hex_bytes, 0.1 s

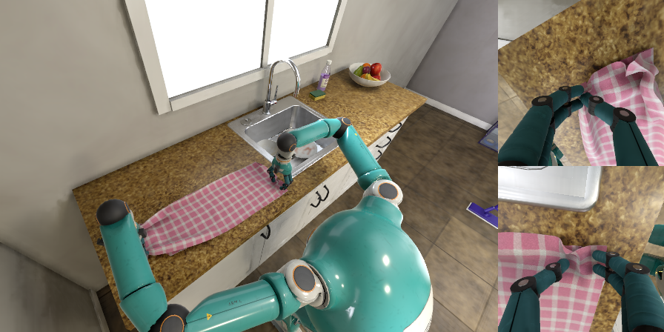R 168 790 619, 1 100 -2, 76 -2 -65, 34, tips 0 -26 145, 12 25 147, -12 25 147. L -311 749 284, 1 100 -3, -21 3 98, 0, tips 0 7 145, 12 -4 146, -12 -3 146. Camera 1722, 4 74 67, 100 -5 0

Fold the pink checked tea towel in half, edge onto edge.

7FE805812800800800BA7800800800800800800800800800800800800800800800FF6800800800800800800800800800
